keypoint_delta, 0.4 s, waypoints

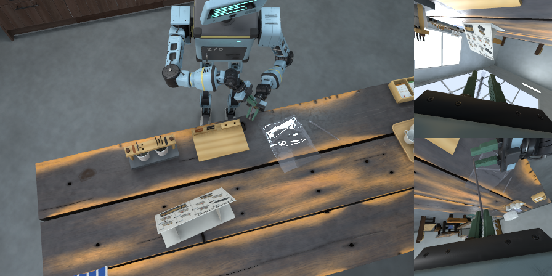R 253 1611 909, 63 72 -30, 43 0 90, 5. L 257 1795 919, -43 1 -90, 90 0 -43, 26. Base. Camera 2741, 0 92 40, 100 0 0

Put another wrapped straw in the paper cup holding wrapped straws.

R420496499476500472480500457 L525494531519527498516521491
